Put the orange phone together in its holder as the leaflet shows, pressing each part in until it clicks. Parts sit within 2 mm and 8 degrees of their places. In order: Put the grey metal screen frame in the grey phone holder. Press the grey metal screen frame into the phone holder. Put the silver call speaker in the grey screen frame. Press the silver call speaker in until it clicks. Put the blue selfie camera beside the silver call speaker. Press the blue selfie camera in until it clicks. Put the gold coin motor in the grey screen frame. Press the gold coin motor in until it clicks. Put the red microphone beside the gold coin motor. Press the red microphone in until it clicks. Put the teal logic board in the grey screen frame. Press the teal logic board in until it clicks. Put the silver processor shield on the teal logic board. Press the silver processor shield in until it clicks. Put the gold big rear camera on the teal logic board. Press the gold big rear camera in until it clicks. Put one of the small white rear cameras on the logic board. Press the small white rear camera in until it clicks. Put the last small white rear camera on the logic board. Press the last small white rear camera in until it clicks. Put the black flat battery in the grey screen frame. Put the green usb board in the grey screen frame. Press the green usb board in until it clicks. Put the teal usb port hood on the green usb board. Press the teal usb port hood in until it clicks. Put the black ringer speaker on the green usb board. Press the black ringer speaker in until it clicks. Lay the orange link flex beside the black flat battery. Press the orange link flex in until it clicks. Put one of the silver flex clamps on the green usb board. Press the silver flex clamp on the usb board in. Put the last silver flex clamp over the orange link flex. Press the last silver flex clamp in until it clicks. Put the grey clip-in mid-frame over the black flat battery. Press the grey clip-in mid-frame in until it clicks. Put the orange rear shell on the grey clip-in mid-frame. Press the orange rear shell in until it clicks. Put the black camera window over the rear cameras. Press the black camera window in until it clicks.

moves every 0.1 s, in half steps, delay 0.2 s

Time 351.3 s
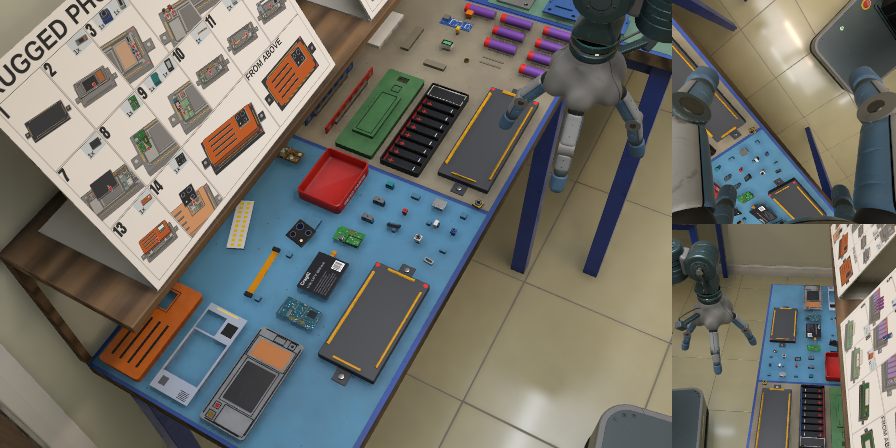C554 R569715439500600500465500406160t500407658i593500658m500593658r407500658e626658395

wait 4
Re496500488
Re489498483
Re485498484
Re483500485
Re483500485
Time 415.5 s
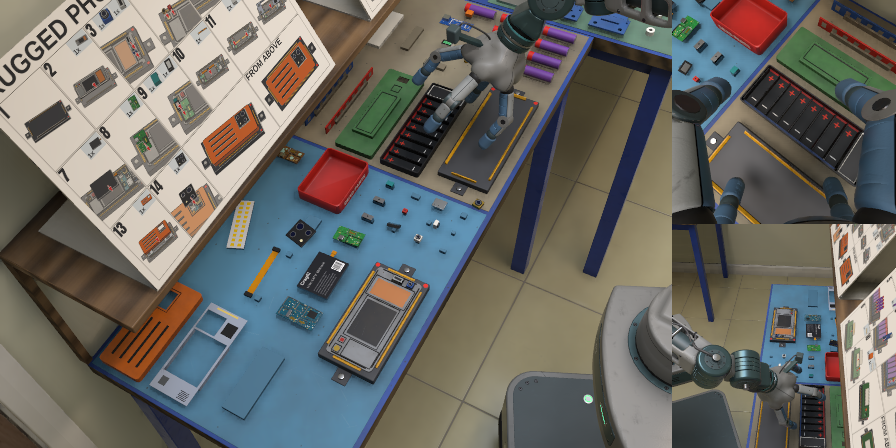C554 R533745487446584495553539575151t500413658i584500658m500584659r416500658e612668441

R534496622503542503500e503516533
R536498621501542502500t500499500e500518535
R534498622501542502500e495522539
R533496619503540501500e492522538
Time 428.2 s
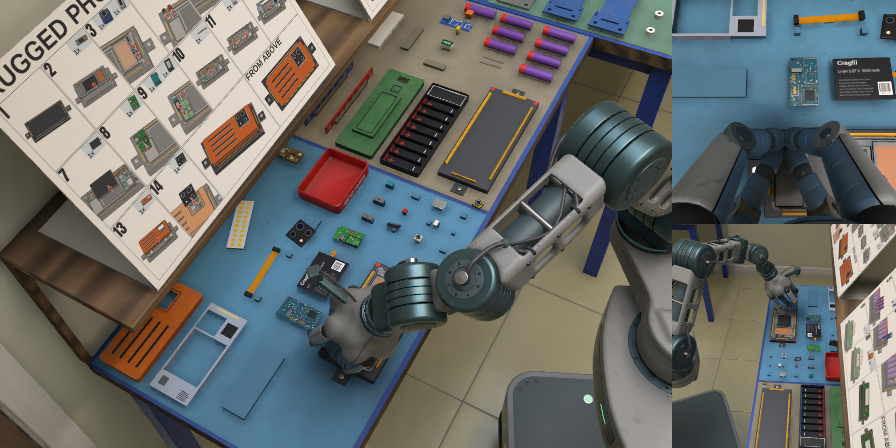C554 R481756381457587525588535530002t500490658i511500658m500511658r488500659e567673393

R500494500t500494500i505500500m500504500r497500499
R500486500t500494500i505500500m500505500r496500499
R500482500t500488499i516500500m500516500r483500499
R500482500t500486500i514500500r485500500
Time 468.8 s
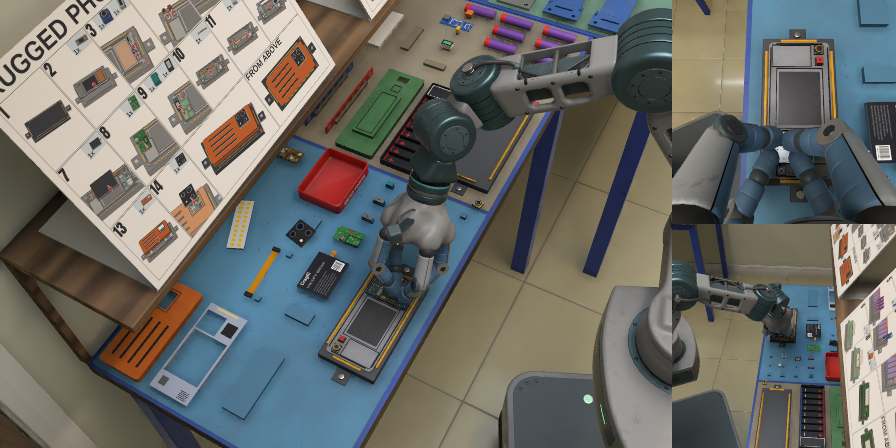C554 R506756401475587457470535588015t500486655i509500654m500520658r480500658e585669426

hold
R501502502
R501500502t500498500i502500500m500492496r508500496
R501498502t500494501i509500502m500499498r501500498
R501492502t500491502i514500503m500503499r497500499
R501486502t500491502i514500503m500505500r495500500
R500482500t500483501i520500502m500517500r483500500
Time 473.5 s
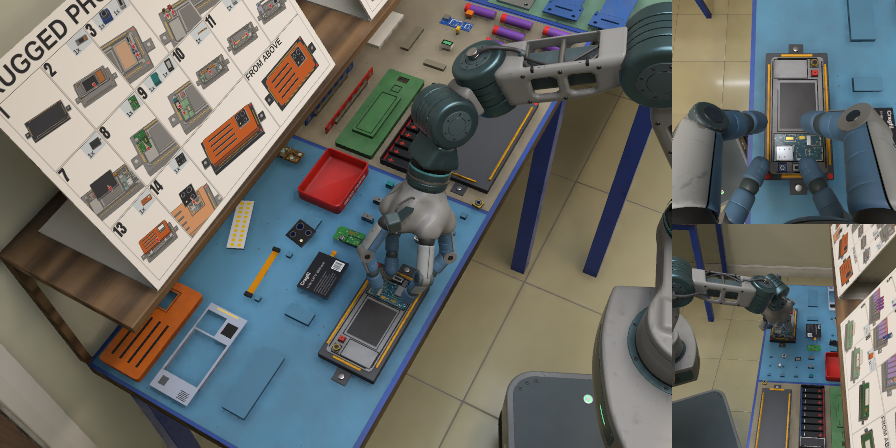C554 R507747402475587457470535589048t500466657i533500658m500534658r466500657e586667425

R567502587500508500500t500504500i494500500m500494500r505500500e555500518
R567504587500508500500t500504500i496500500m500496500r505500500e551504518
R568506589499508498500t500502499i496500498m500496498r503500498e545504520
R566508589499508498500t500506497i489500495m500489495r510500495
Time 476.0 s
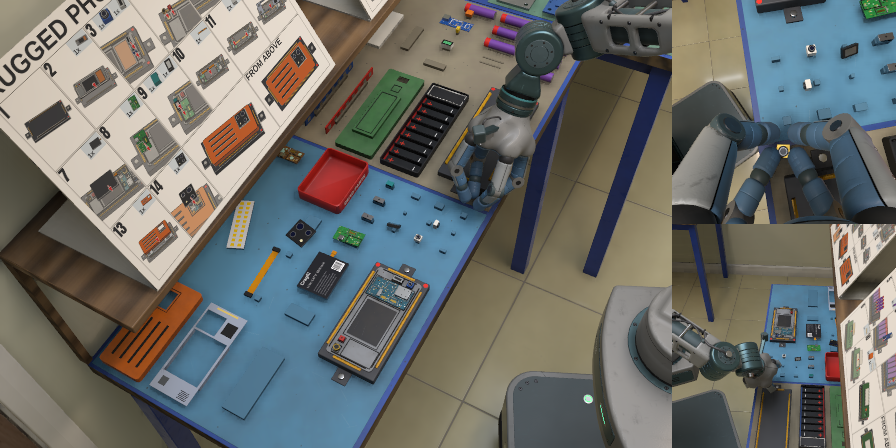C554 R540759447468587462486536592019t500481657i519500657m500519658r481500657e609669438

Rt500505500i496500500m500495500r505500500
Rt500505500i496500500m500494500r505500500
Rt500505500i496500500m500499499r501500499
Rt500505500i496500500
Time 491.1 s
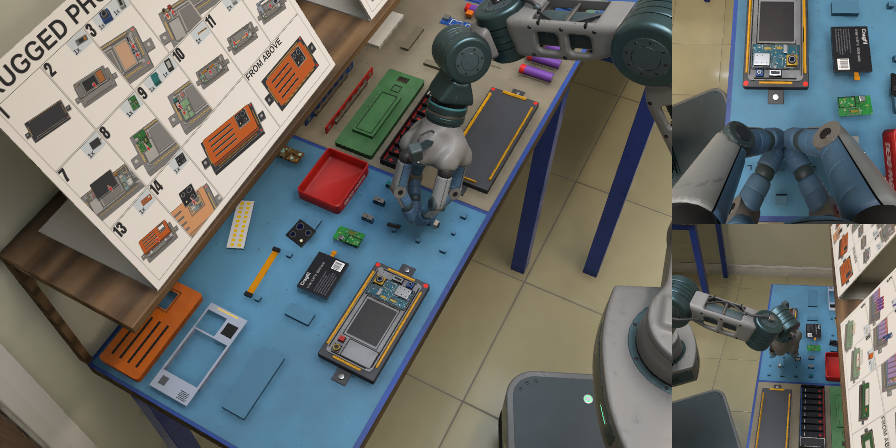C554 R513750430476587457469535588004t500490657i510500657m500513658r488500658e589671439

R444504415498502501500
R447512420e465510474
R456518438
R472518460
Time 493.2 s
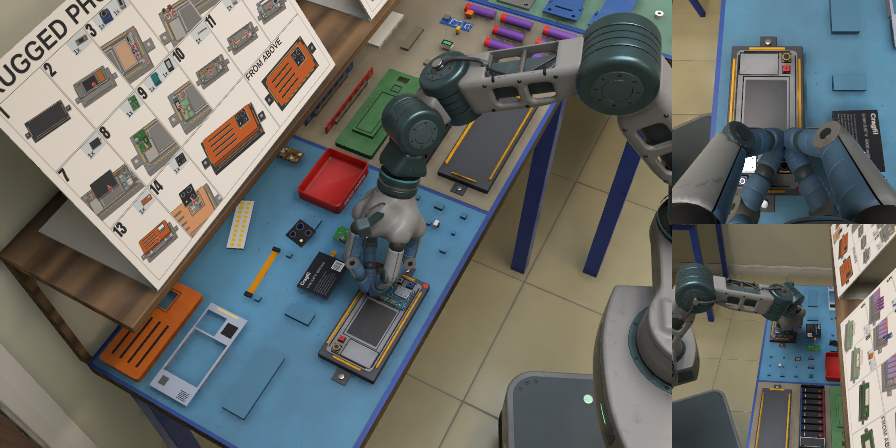C554 R496756404475586456469536588004t500490657i510500657m500513658r488500658e575672429

R498504496
hold
Rt500506497
R499502498t500503498i494500497m500492496r508500496
R499498498t500498499i501500499m500498498r501500498
R499492498t500494500i506500500m500503499r496500499
R499486498t500494500i506500500m500504499r495500499
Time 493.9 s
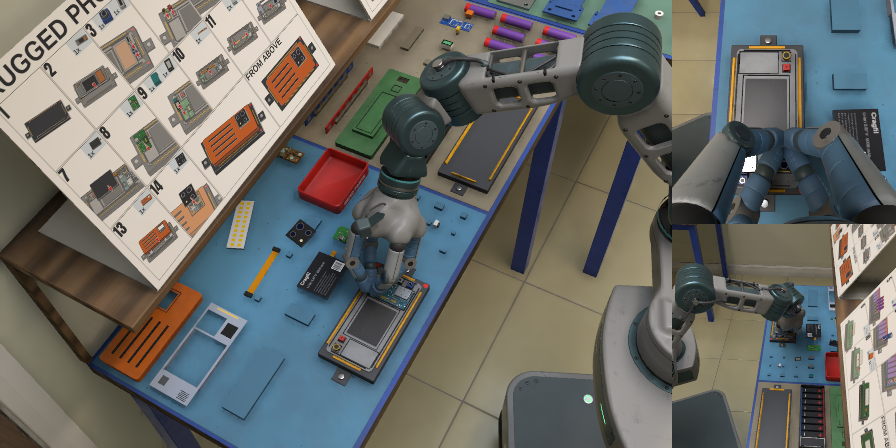C554 R496756404475587456469536588005t500489657i510500657m500513658r488500658e575672429

R500482500t500484501i517500500m500517500r484500500
R500480500m500514500
R500484500t500490500
R500488500m500504500
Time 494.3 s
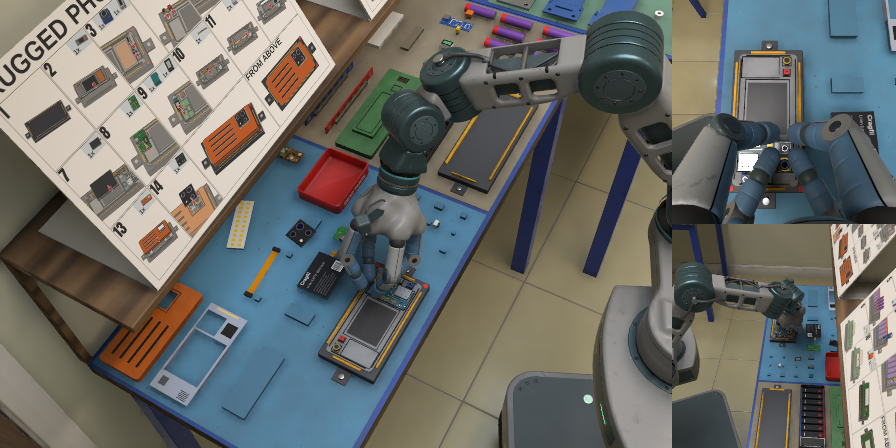C554 R496753404475587456469536588027t500477658i522500657m500523657r478500657e576672429

hold
hold
hold
R508500483
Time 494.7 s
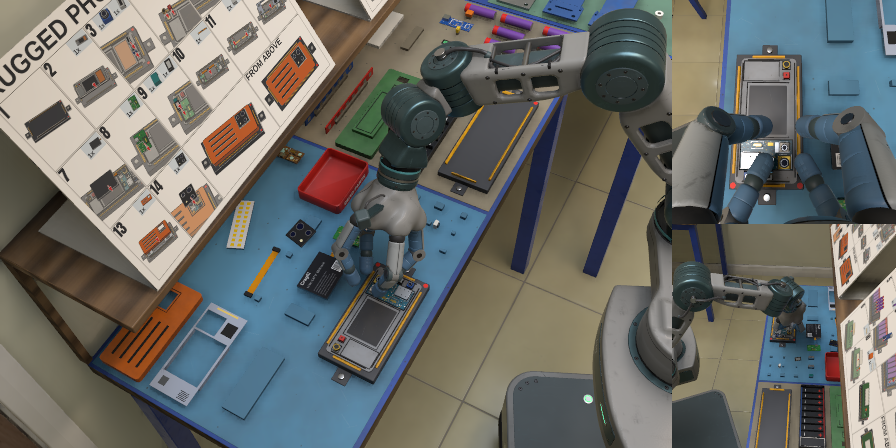C554 R496751404475586456469536588039t500471657i529500657m500529657r471500657e576671429

R517500469
R513504475
R505510491
R500514500
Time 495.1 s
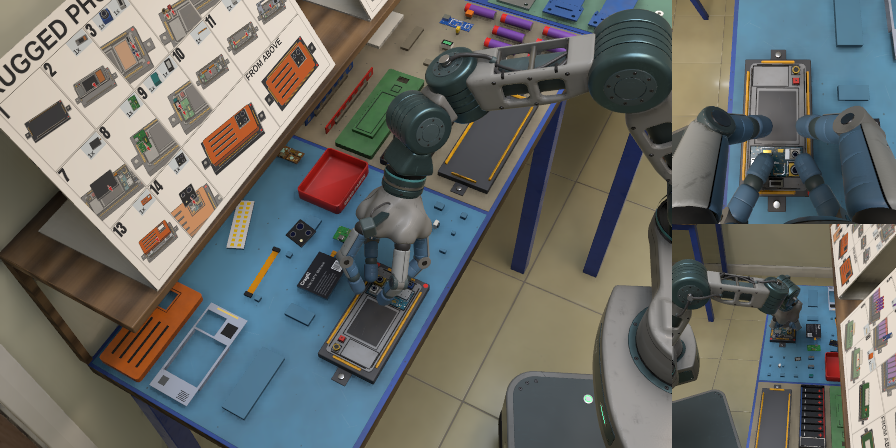C554 R498751400475586456469536588039t500471657i529500657m500529657r471500657e578670427

R499510498
R498504501
hold
R500500500
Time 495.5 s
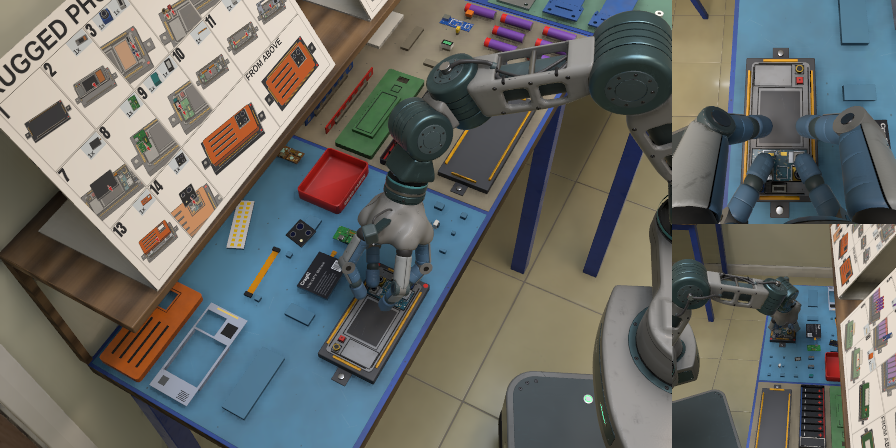C554 R498753400475586456469536588039t500471657i529500657m500529657r471500657e578670427

R503502497
hold
R499502498
R498504501502500499500
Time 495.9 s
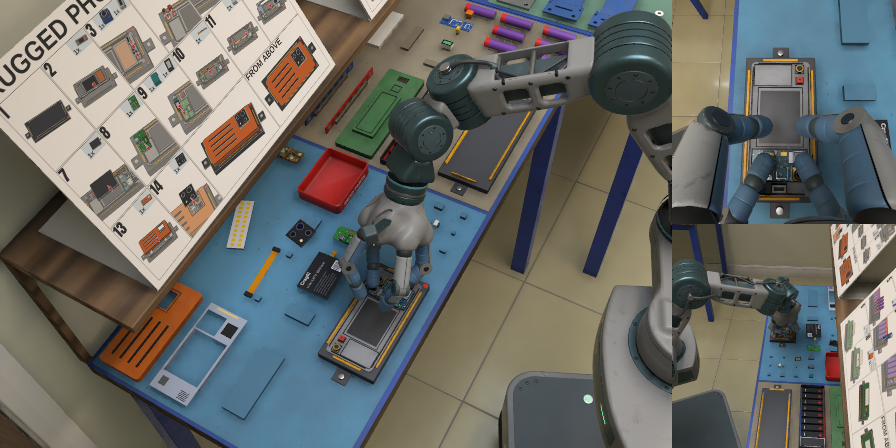C554 R498753400475586456469536588039t500471657i529500657m500529657r471500657e578670426

hold
R501506502m500502501
hold
R501506502m500503502
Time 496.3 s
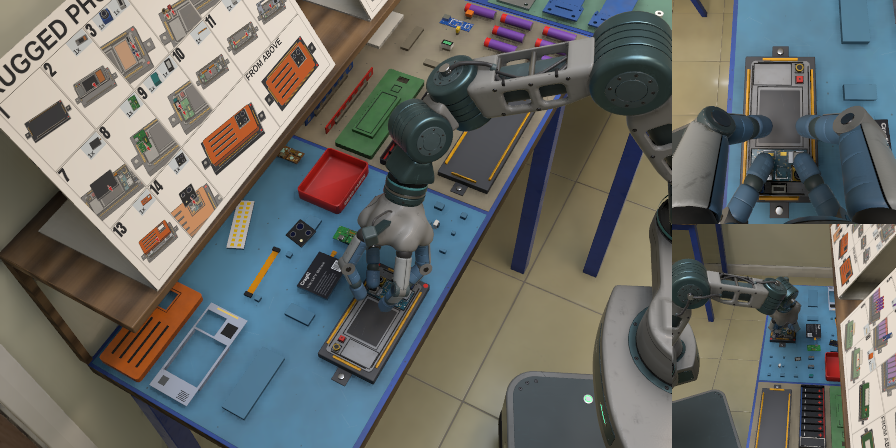C554 R498754400475587457469535589038t500471657i529500657m500528656r471500657e578670426

Rm500504502
R500502500m500505503
R498498501m500506503
R497494503m500507503
R499492507
R502490504m500505501
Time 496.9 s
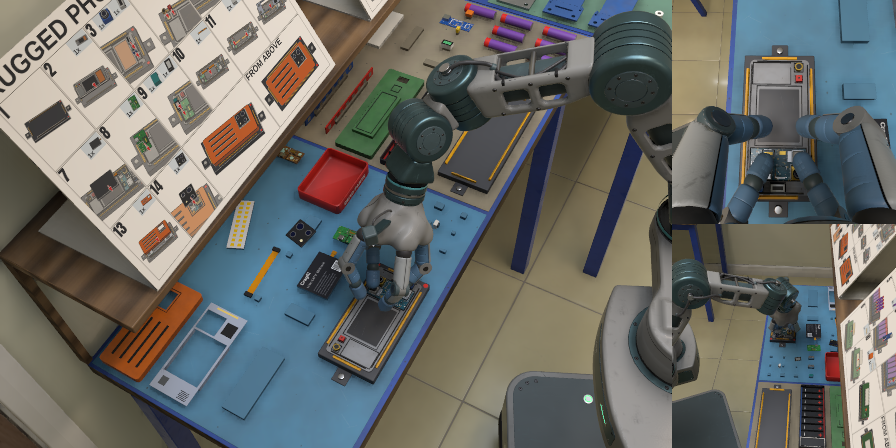C554 R498753400475587457469535589037t500471657i529500657m500527657r471500657e578670426

R499486503m500500499
R486478504m500497499
R476474506m500497499
R480482504
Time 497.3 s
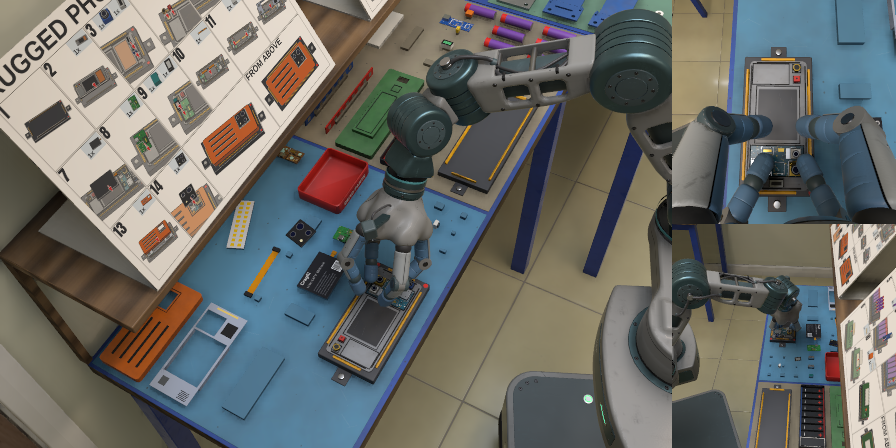C554 R498751401475587457469535589043t500471657i529500657m500532659r471500657e578670427

Re497512503
hold
hold
hold
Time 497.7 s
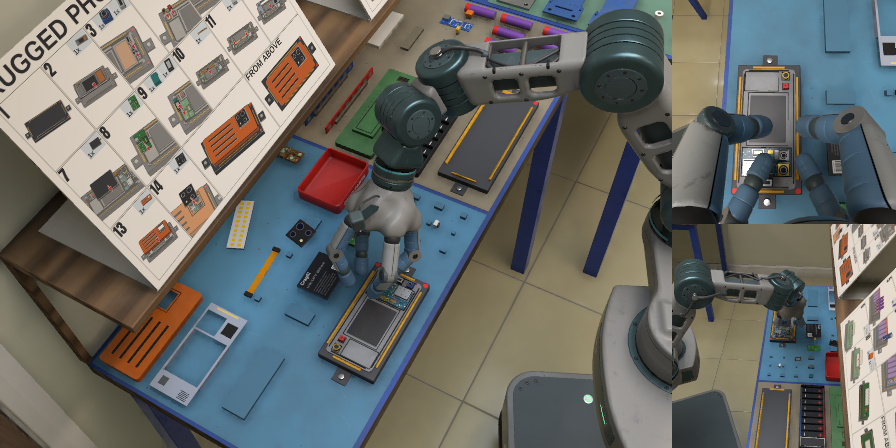C554 R494748402475587457469535589040t500471657i529500657m500530658r471500657e575671428

R507496517506480498500t500506500i495500500m500493499r506500500
R517490536515460494500t500512500i489500500m500487499r512500500
R523496555523440492500t500511500i489500500m500488500
R532502565530426494500t500503498i495500498m500495498r505500498
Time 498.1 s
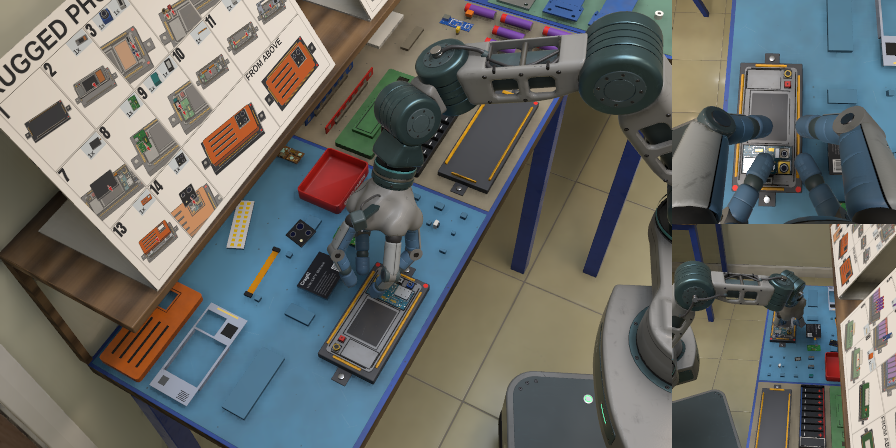C554 R495747403478588457465534587037t500472657i529500657m500528658r472500658e574671428

R535506572533418497500t500509495i485500493m500485493r515500493
R538508573535416500500t500502500i497500499m500496499r504500499e496532502
R538512573535418507500t500508497i489500495m500489495r512500495e522560500
R539514572533418512500t500512494i483500490m500482489r518500489
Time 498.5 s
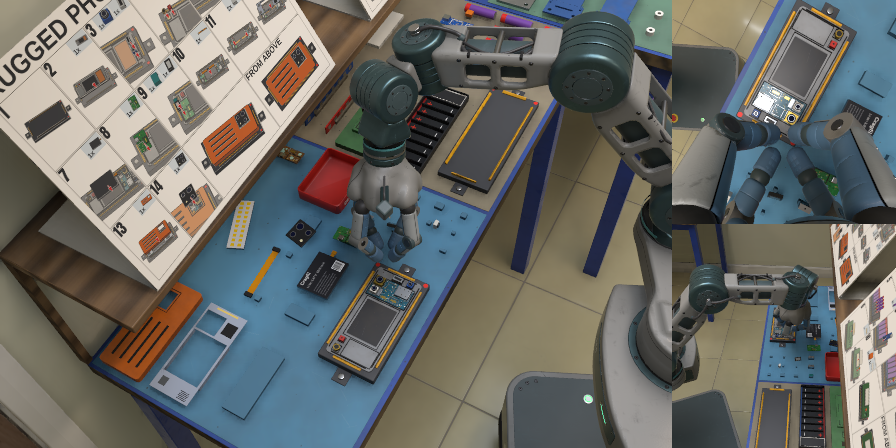C554 R502747417500596471426520564014t500483655i517500655m500516655r484500655e567674432

R540516570531418517500t500514492i480500488m500480487r520500487
R539520566526420520500t500496503i505500503m500503502r497500502
R532522554520436516500t500501500i497500499m500495498r505500498
R521518539514456512500t500506497i489500494m500487493r513500493
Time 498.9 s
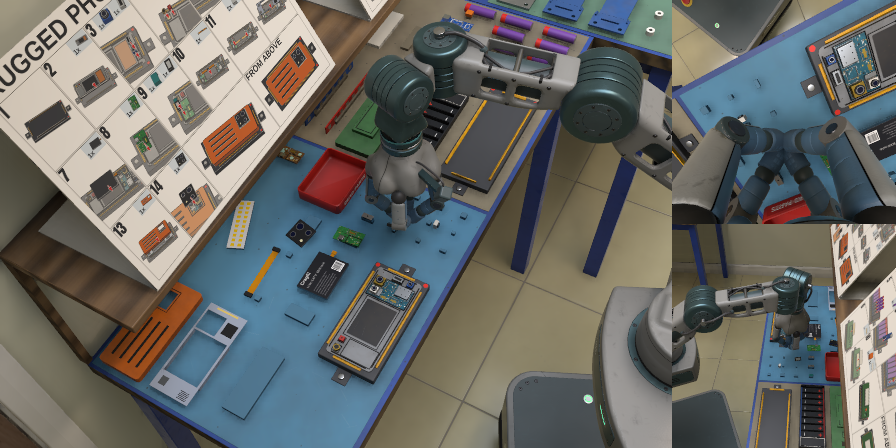C554 R510750433501600496401502512001t500489653i510500653m500510653r490500653e575691431

R510510518505478507500t500498501i503500502m500502501r498500501
R504502505501494502500t500495503i506500504m500506503r494500503
R500500500r494500503
hold
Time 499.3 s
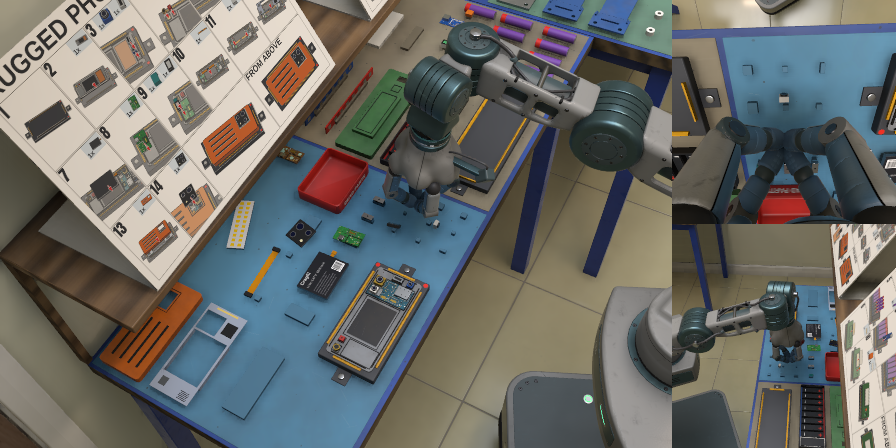C554 R515753442491599505403492476004t500488655i511500654m500511654r490500654e580704432

hold
R502500499
hold
hold
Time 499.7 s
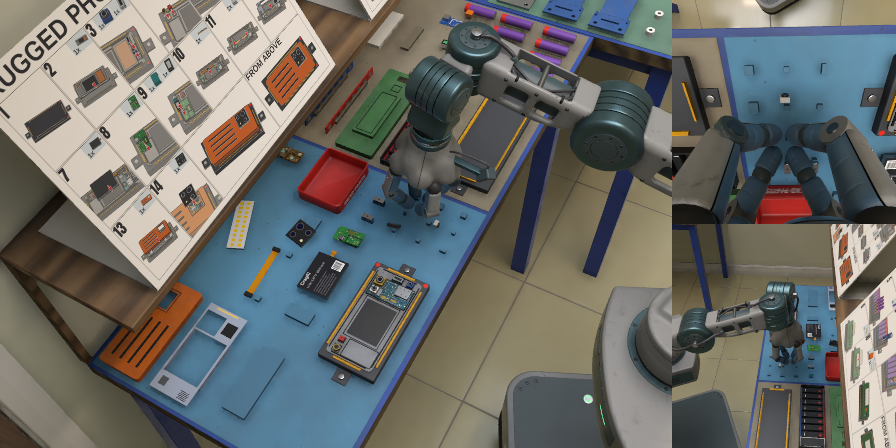C554 R515754442491599505403492476013t500484657i516500657m500516657r484500657e580704432

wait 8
R500498500e502500499
Re504500498
Re503498501
Re503500501
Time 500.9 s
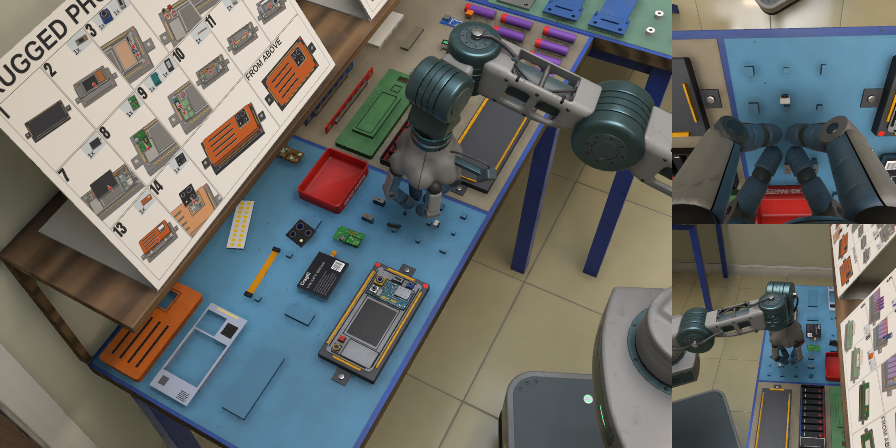C554 R515753442491599505403492476014t500484657i516500657m500516657r484500657e580704432

R500500500e503502501
Re504502498
R500500500e504502498
Re502502499
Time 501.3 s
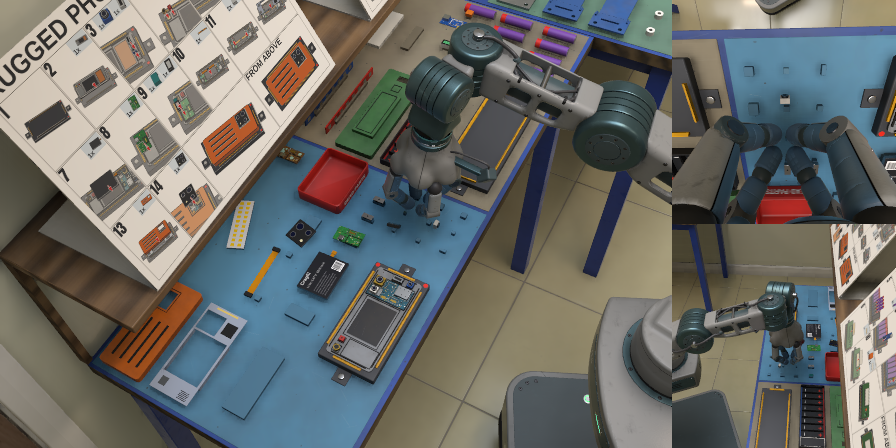C554 R515753442491599505403492476014t500484657i516500657m500516657r484500657e581704432

hold
hold
hold
hold
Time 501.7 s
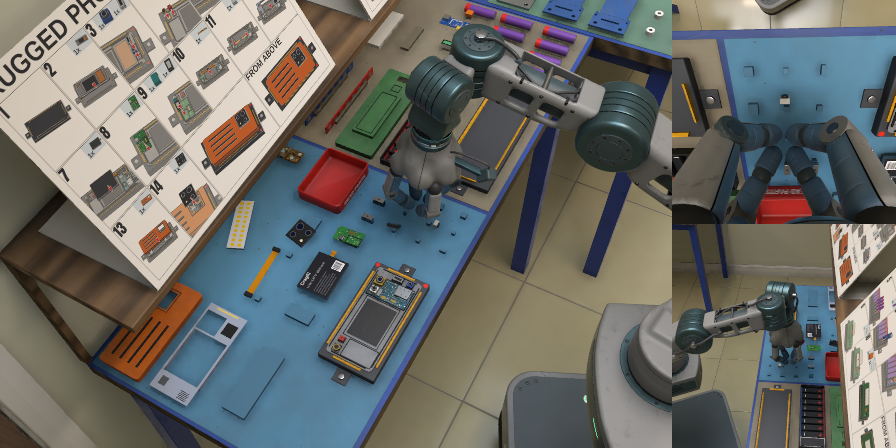C554 R515754442491599505403493476014t500484657i516500657m500516657r484500657e582704432

R498500501498498494500
R494498500493498490500
R492500501493498488500
R496500500493498490500
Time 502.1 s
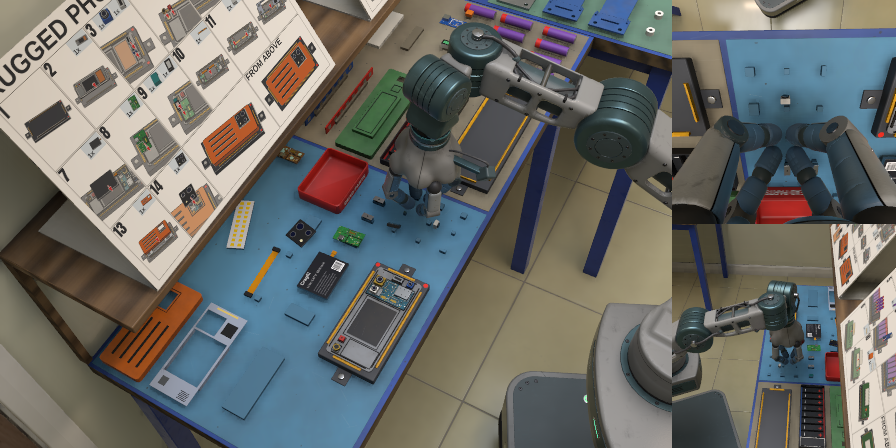C554 R515753442494600504403495475014t500484657i516500657m500516657r484500657e581703432

R498500501497498493500
hold
hold
hold
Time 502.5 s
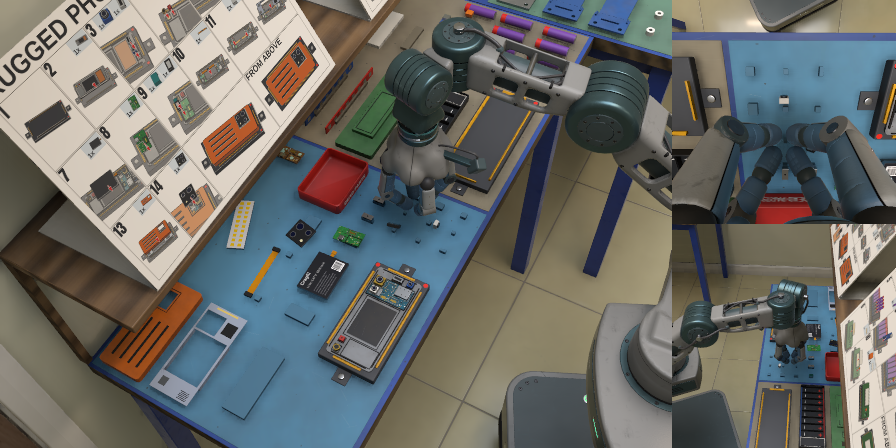C554 R514753442500600500403500474014t500484657i516500657m500516657r484500657e578697434

R530508483
R556518468
R554520468501502502500
R533524480
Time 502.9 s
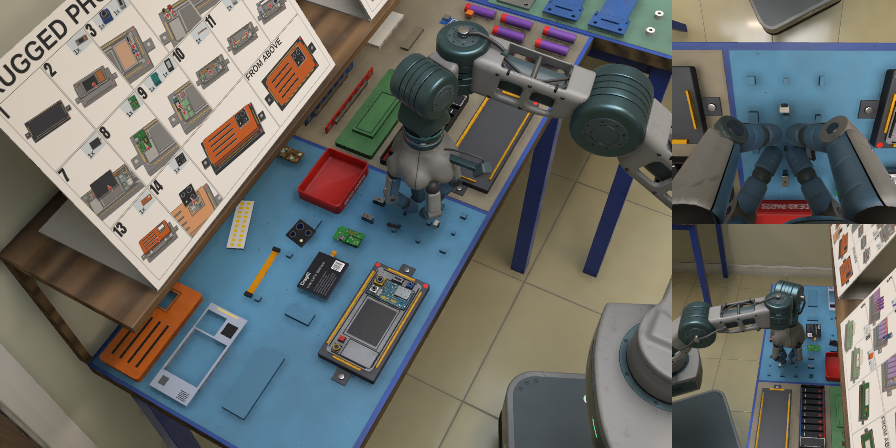C554 R519755440500600500403500474014t500484657i516500657m500516657r484500657e580698433

R516522491
R507514497
R502510499
R499506498t500505500i495500500m500496500r505500500
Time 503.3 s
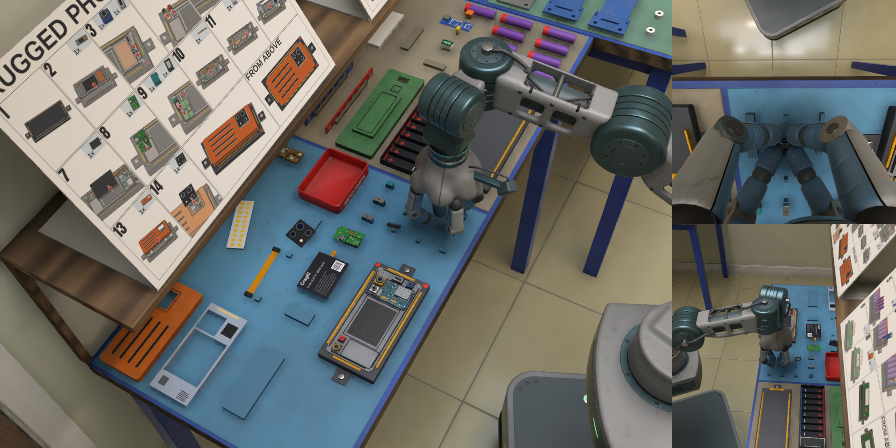C554 R525759436499600501403500475014t500483657i516500657m500516657r484500657e586703429

hold
R500502500499500498500t500505500i495500500m500496500r505500500
Rt500505500i495500500m500496500r505500500
R500500500500500500500t500506500i494500500m500501500r500500499
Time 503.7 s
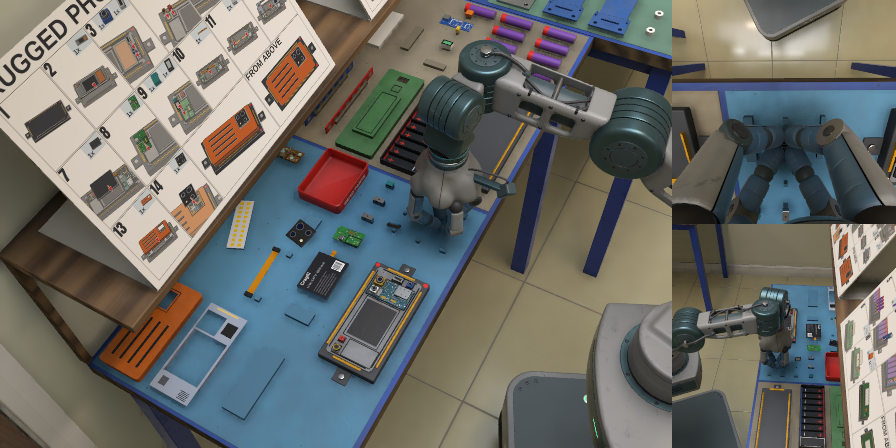C554 R525760436500600500403500475007t500487658i513500658m500514657r487500658e586704428

Rt500506499i494500499r500500499
Rt500504497i494500496m500494497r507500497
Rt500508495i488500493m500487495r514500495
Rt500509495r514500494
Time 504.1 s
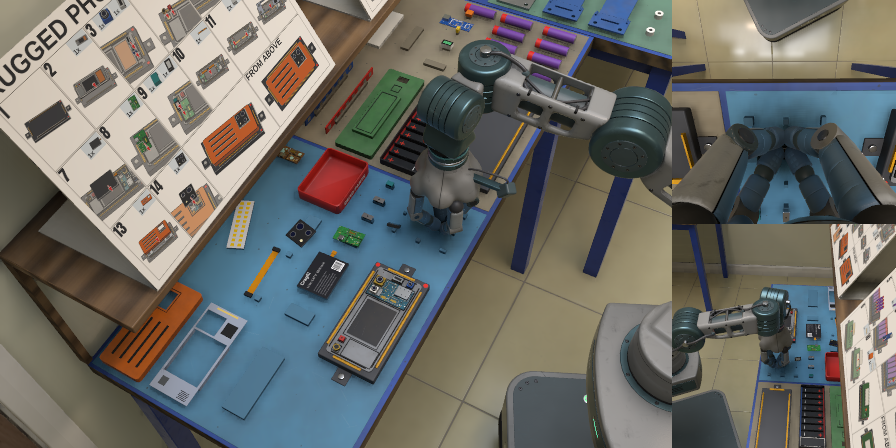C554 R525760436500600500403500475005t500490659i511500659m500514658r487500658e586704429

Rr513500494
Rt500508496
hold
hold
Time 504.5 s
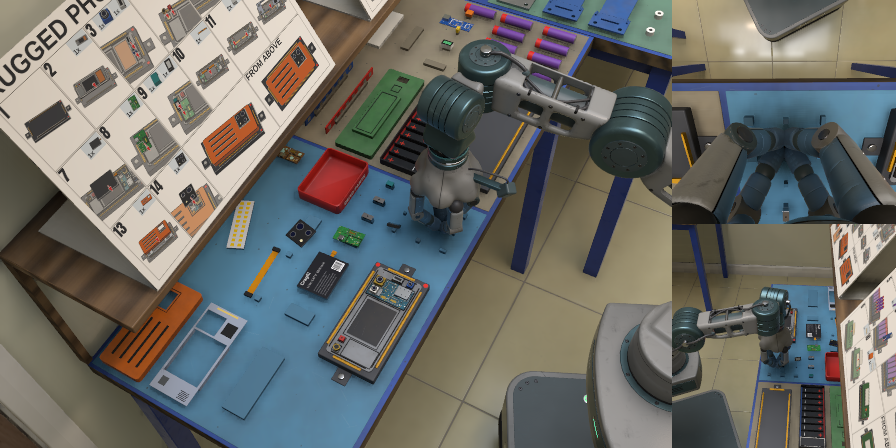C554 R525760436500600500403500475004t500490658i510500658m500513659r488500659e586704429

R500498500
R498492501
R490482507
R479476513
R456474525
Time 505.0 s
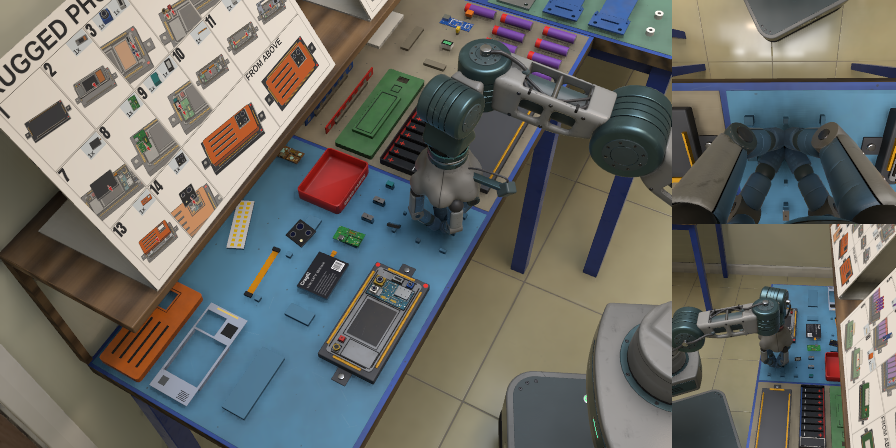C554 R525759436500600500403500475004t500490658i510500658m500514659r488500659e586703429

R441474534
R456484523
hold
hold
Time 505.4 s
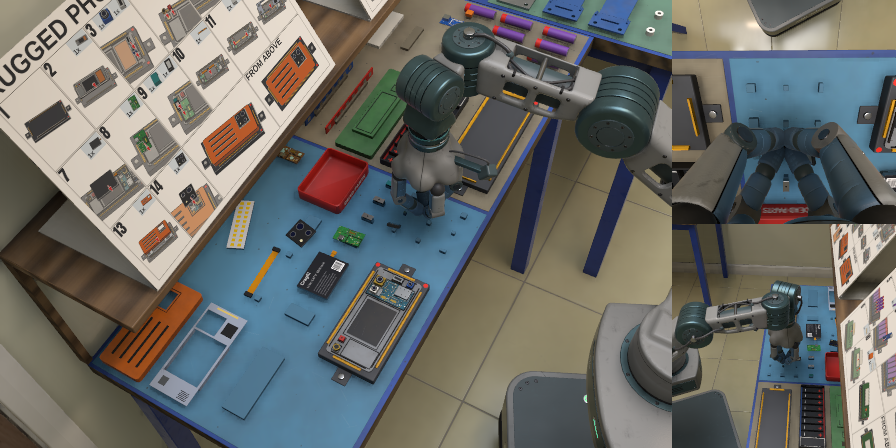C554 R516754441500600500403500475004t500490658i510500658m500514659r488500659e579697434

hold
R501500497495518493500
R502498495490536487500
R501498491487544484500
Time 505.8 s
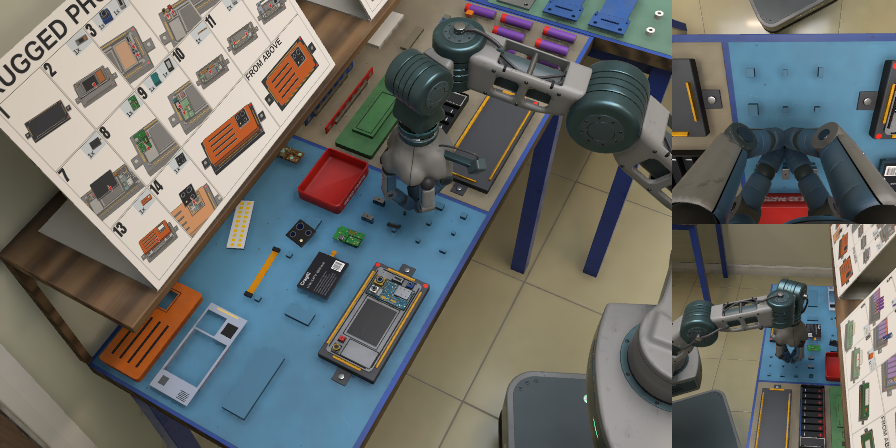C554 R515753442500600500403500475004t500490658i510500658m500514659r488500659e578697434

R502498490485546485500
R504498490483548485500
R504500490482550488500e467464503
R503502488480550489500e462486507
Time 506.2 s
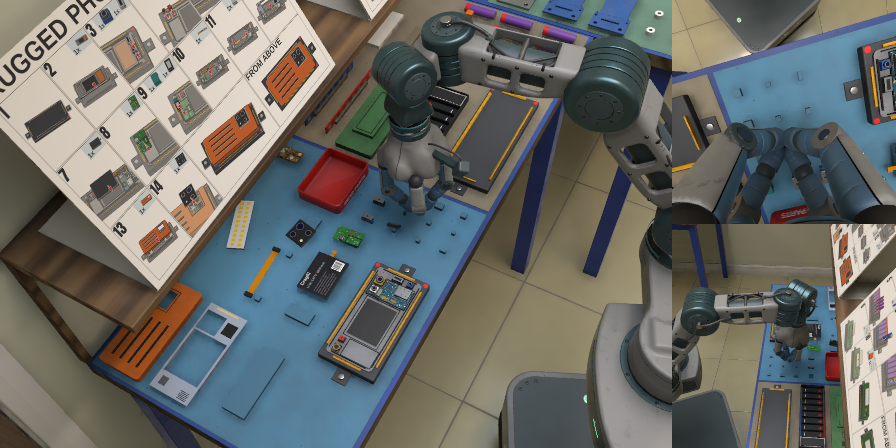C554 R515753440509599489401510505004t500490658i510500658m500514659r488500659e575685435

R507504491477552488500e465494510
R510504487472560490500e480496515
R512506486466572493500e509498522
R513506486462578497500e544494521
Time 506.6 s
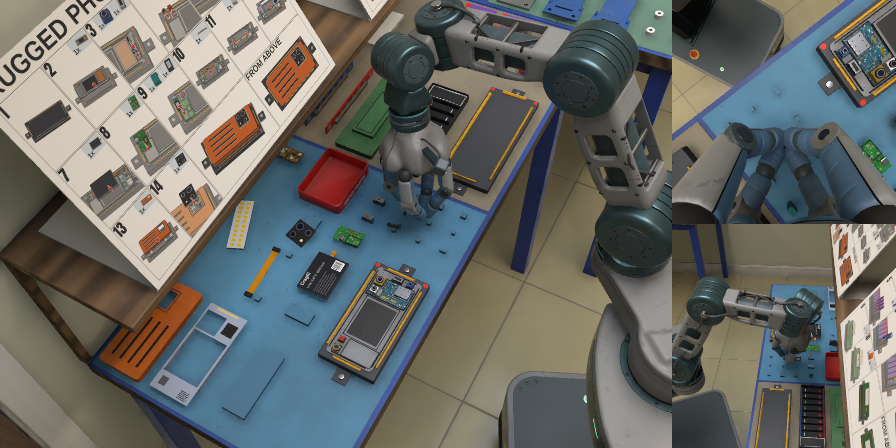C554 R516753437510595470411521539004t500490658i510500658m500514659r488500659e568680436

R513508486460578504500e568486512
R515508485463578509500
R515508485465580515500
R515510485467580520500
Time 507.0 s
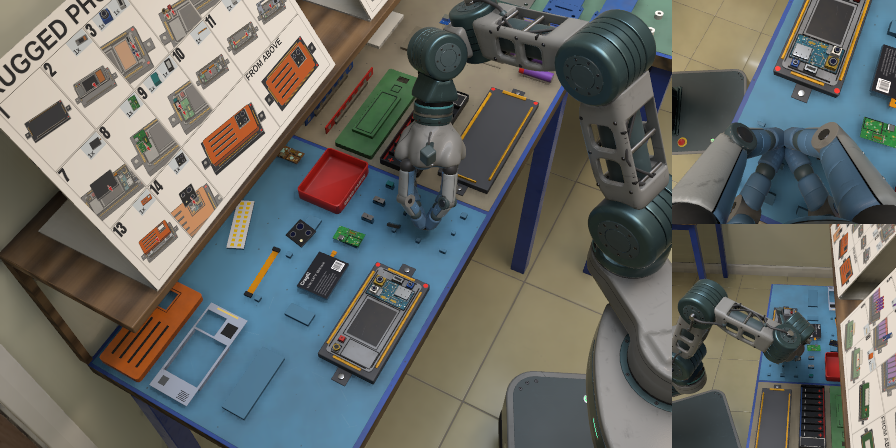C554 R518754432488583446443539573004t500490658i510500658m500514659r488500659e576678438

R515512485472580525500
R512512488480568524500e577488461
R512510493486548519500e560496477
R508512499494528511500e534500494
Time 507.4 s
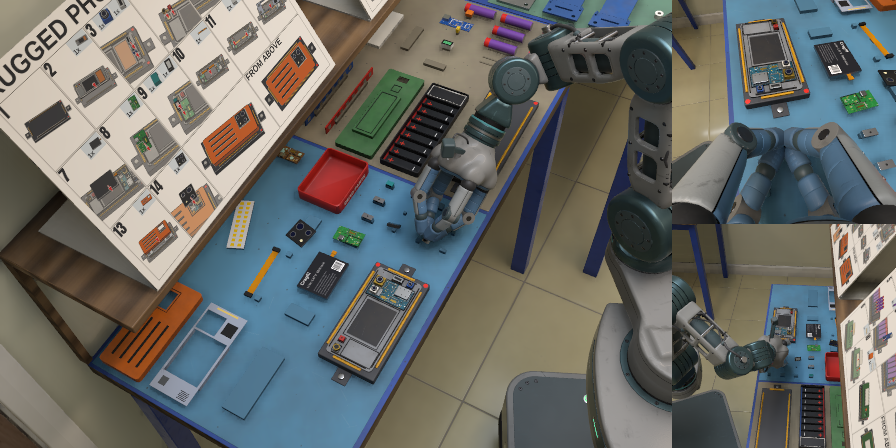C554 R519755428445565448485554583004t500490658i510500658m500513659r489500659e595673431

R504516500e512502508
R500514500e500502515
R500510500500500500500m500487493e498504512
R500506500e501504508
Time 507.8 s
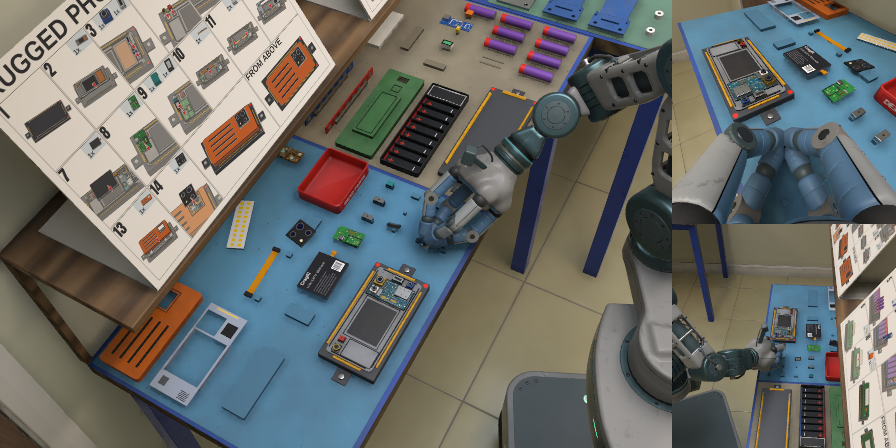C554 R520758427428556459499558581004t500490658i510500658m500514659r488500659e603673429

hold
R501502502
hold
R500498500t500505497i492500496m500490495r509500495
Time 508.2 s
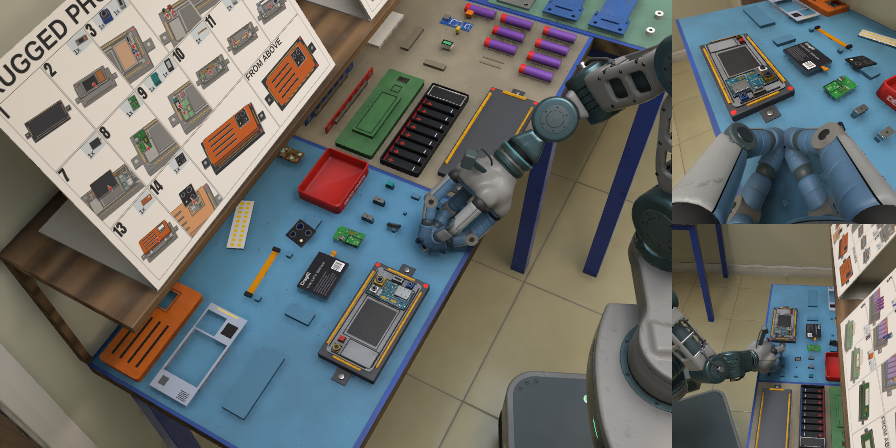C554 R520759427428556459499558581004t500490658i510500658m500514659r488500659e603673431

R500496500t500497498i502500498m500499497r500500497e512502502
R500492500t500488500i510500499m500507498r491500498
R502488499t500488500i512500500m500509499r489500499
R499486498m500509500
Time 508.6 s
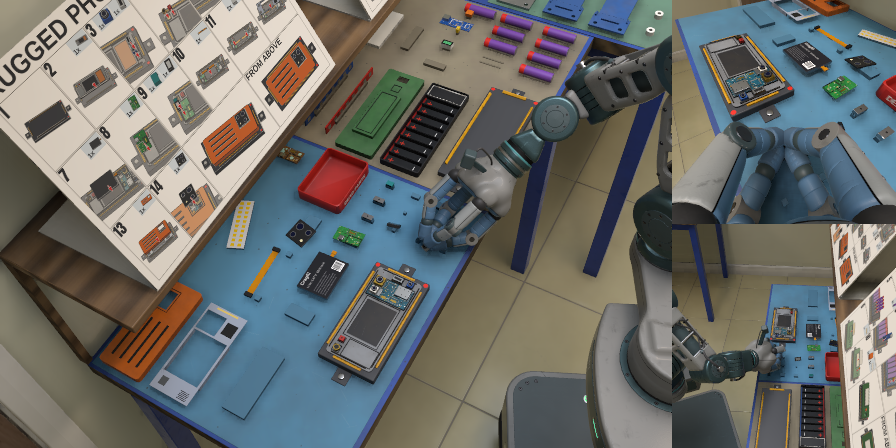C554 R520759428428556459500558581005t500489658i511500658m500514658r488500658e604673431

R500482500t500502500i500500501m500499501r500500501
R506482504504500490500t500504499i495500498m500496499r504500499e526496478
R514484507512500477500t500502500i498500500m500499500r501500500e537494465
R522484510518500471500t500502499i497500499m500498499r502500499e536494457
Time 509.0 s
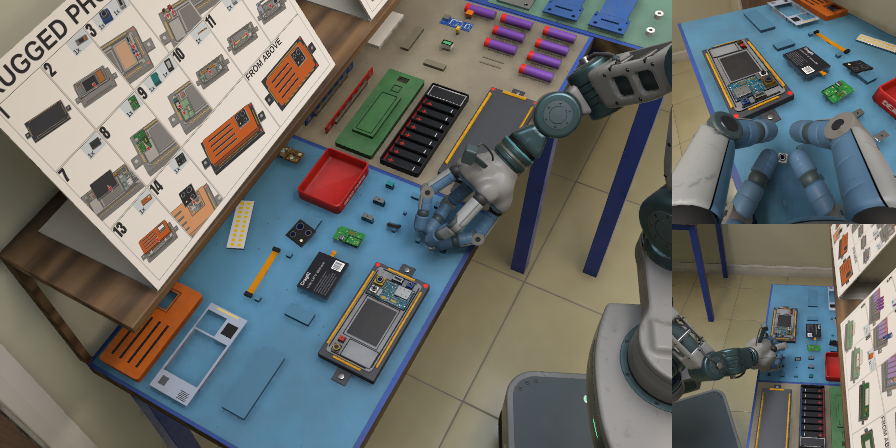C554 R520756428428556459499558581024t500478658i521500658m500521657r479500657e606673429

R523486512519500468500t500501500i500500501m500500501r500500501
R520488511518500466500t500502499i498500499m500498499r502500499
R520488511519500468500t500504498i493500497m500493497r507500497
R514492507512500477500t500499500i499500500m500499500r501500500
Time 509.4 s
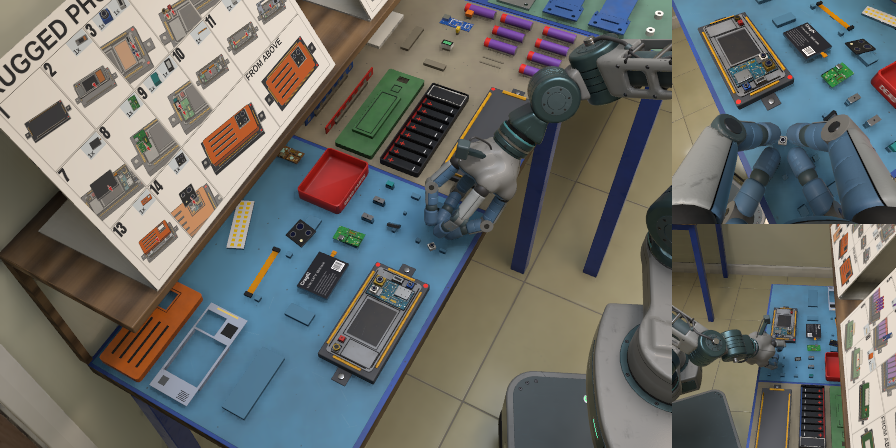C554 R525753430441573467510548587017t500482657i517500657m500518657r481500657e613672421

R506496504506500489500t500502500i496500499m500496499r504500499
Rt500503499i494500498m500495498r505500498
R499500498t500499501i503500501m500502501r498500501
Rt500498501r497500502
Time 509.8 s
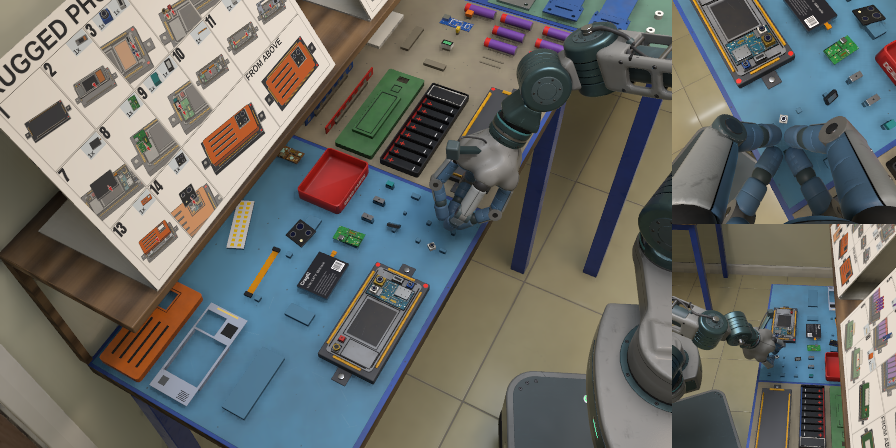C554 R528752432454585474517538591012t500483656i514500656m500515656r485500656e614671417

R504502498500506500500i505500502
R510502498501516497500
R512502497501520497500
R509502496503520497500
